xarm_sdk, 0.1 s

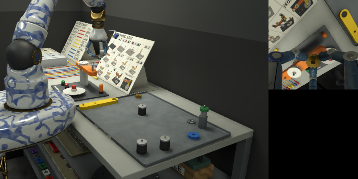R 458 326 181, 0 0 -100, -92 -39 0, 26, tips 0 -21 131, 18 10 131, -18 10 130. Base. Camera -82 -987 499, 47 82 -32, 87 -49 3
arm.set_servo_cartesian([457.7, 326.0, 181.0, -180.0, -0.3, -67.3])
arm.set_gripper_position(153)
arm.move_thumb(0.0, -20.9, 130.8)
arm.move_index(18.3, 10.1, 130.7)
arm.move_middle(-18.1, 9.8, 130.3)
base.move(0.0, 0.0, 0.0)

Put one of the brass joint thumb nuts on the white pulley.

arm.set_servo_cartesian([439.7, 380.5, 196.7, -180.0, -0.3, -52.3])
arm.set_gripper_position(65)
arm.move_thumb(0.0, -13.9, 127.0)
arm.move_index(8.4, 5.0, 124.5)
arm.move_middle(-8.4, 4.3, 124.6)
base.move(0.2, 0.2, 0.0)
